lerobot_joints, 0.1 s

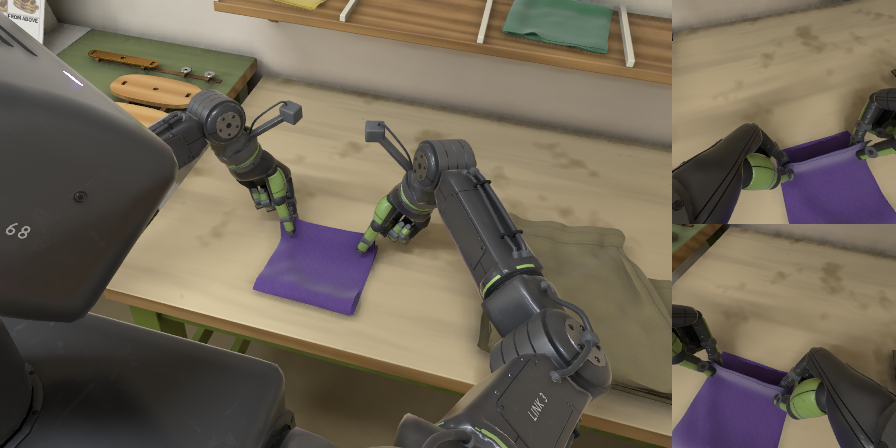R joints 60 24 -55 68 65 -74 49, 585 -90 33, -37 46 -81, 90 -5 -44, 0, tips 14 38 125, 16 53 126, 6 45 62, -10 43 56, -22 42 51. L joints 58 14 -49 63 56 -78 50, 590 35 34, -37 -46 -81, -90 -5 44, 0, tips 15 -40 126, 18 -54 126, 6 -45 63, -11 -43 56, -22 -42 51. Torso joints 384. Base. Camera -74 -209 696, 71 18 -68, 28 -96 3
{"right_j1.pos": 60.3, "right_j2.pos": 24.0, "right_j3.pos": -55.5, "right_j4.pos": 67.9, "right_j5.pos": 65.4, "right_j6.pos": -74.4, "right_j7.pos": 49.4, "right_grip.pos": 0, "right_thumb_x.pos": 14.2, "right_thumb_y.pos": 37.9, "right_thumb_z.pos": 125.1, "right_index_x.pos": 16.4, "right_index_y.pos": 52.7, "right_index_z.pos": 125.9, "right_middle_x.pos": 6.3, "right_middle_y.pos": 45.0, "right_middle_z.pos": 62.5, "right_ring_x.pos": -10.4, "right_ring_y.pos": 43.2, "right_ring_z.pos": 56.2, "right_little_x.pos": -21.9, "right_little_y.pos": 41.8, "right_little_z.pos": 51.1, "left_j1.pos": 58.4, "left_j2.pos": 14.1, "left_j3.pos": -48.6, "left_j4.pos": 63.5, "left_j5.pos": 56.2, "left_j6.pos": -77.8, "left_j7.pos": 50.4, "left_grip.pos": 0, "left_thumb_x.pos": 14.6, "left_thumb_y.pos": -40.2, "left_thumb_z.pos": 125.9, "left_index_x.pos": 17.6, "left_index_y.pos": -53.5, "left_index_z.pos": 126.2, "left_middle_x.pos": 6.3, "left_middle_y.pos": -44.9, "left_middle_z.pos": 62.6, "left_ring_x.pos": -10.5, "left_ring_y.pos": -43.3, "left_ring_z.pos": 55.8, "left_little_x.pos": -21.8, "left_little_y.pos": -41.6, "left_little_z.pos": 50.9, "t1.pos": 384.2, "forward.pos": 0.0, "left.pos": 0.0, "turn_left.pos": 0.0}

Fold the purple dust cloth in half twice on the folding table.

{"right_j1.pos": 60.4, "right_j2.pos": 23.9, "right_j3.pos": -55.5, "right_j4.pos": 67.4, "right_j5.pos": 65.4, "right_j6.pos": -74.3, "right_j7.pos": 49.2, "right_grip.pos": 0, "right_thumb_x.pos": 16.3, "right_thumb_y.pos": 52.1, "right_thumb_z.pos": 120.5, "right_index_x.pos": 19.2, "right_index_y.pos": 39.4, "right_index_z.pos": 121.2, "right_middle_x.pos": 6.3, "right_middle_y.pos": 44.8, "right_middle_z.pos": 63.1, "right_ring_x.pos": -10.7, "right_ring_y.pos": 42.7, "right_ring_z.pos": 55.6, "right_little_x.pos": -21.5, "right_little_y.pos": 41.8, "right_little_z.pos": 51.2, "left_j1.pos": 58.6, "left_j2.pos": 14.0, "left_j3.pos": -48.6, "left_j4.pos": 63.1, "left_j5.pos": 56.1, "left_j6.pos": -77.7, "left_j7.pos": 50.2, "left_grip.pos": 0, "left_thumb_x.pos": 16.3, "left_thumb_y.pos": -55.3, "left_thumb_z.pos": 121.0, "left_index_x.pos": 18.9, "left_index_y.pos": -38.5, "left_index_z.pos": 120.4, "left_middle_x.pos": 6.3, "left_middle_y.pos": -44.4, "left_middle_z.pos": 63.0, "left_ring_x.pos": -10.2, "left_ring_y.pos": -43.0, "left_ring_z.pos": 55.7, "left_little_x.pos": -21.4, "left_little_y.pos": -41.5, "left_little_z.pos": 50.9, "t1.pos": 384.2, "forward.pos": -0.1, "left.pos": 0.0, "turn_left.pos": 0.0}
